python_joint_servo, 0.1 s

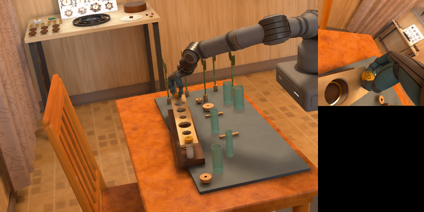R joints -42 75 -69 93 59 34 25, 565 -120 114, 0 0 -100, 50 -87 0, 21, tips 12 22 104, 18 55 105, 3 56 105. Torso joints 578. Base. Camera 752 1483 845, -6 -90 -43, -99 12 -11
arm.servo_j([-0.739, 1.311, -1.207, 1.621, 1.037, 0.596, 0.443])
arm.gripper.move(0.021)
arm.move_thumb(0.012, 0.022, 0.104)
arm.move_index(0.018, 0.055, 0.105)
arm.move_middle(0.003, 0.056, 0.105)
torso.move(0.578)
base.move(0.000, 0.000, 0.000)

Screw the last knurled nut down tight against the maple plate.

arm.servo_j([-0.746, 1.442, -1.306, 1.506, 0.960, 0.802, 0.796])
arm.gripper.move(0.006)
arm.move_thumb(0.014, 0.030, 0.103)
arm.move_index(0.017, 0.049, 0.103)
arm.move_middle(0.004, 0.052, 0.104)
